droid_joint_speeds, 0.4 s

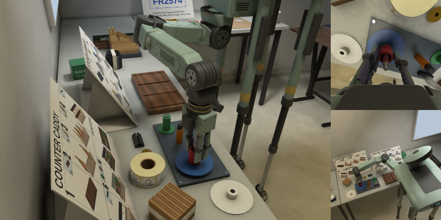R joints -19 103 -93 86 -77 88 -95, 488 505 70, 0 0 -100, 34 -94 0, 38. Torso joints 581. Base. Camera 748 1069 612, -23 -80 -55, -96 27 2

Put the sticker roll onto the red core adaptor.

[0.00, 0.00, 0.00, 0.00, 0.00, 0.00, 0.00, 0.57, 0.000, 0.000, 0.000, 0.000]
